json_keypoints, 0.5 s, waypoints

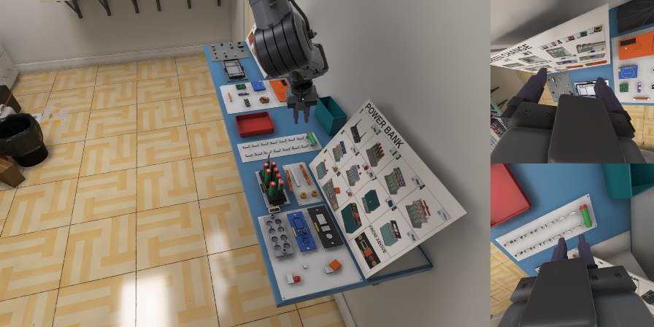R 275 -217 951, 14 5 -99, 97 -19 13, 25. L 325 329 1114, 20 30 -93, -41 -84 -36, 94. Base. Camera -83 -1002 1622, 14 67 -73, 98 -20 0
{"right": {"points": [258.2, -222.3, 1069.4, 253.4, -212.3, 947.9, 297.0, -220.8, 953.7]}, "left": {"points": [300.4, 293.3, 1226.0, 301.3, 281.0, 1093.7, 347.9, 376.8, 1134.3]}, "base": [0.0, 0.0, 0.000]}

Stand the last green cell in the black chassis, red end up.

{"right": {"points": [326.1, -121.8, 1006.4, 305.8, -171.5, 896.8, 350.6, -172.4, 898.0]}, "left": {"points": [300.4, 293.7, 1226.1, 301.2, 281.3, 1093.8, 347.9, 377.1, 1134.2]}}
